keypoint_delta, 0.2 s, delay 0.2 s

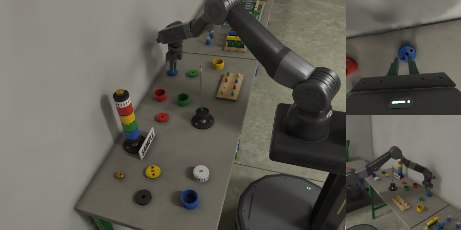R -87 867 1275, -16 99 6, 39 1 92, 25. Base. Camera 911, -7 69 72, 99 10 0

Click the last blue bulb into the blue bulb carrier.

R539463481501500501501500501 B500500500
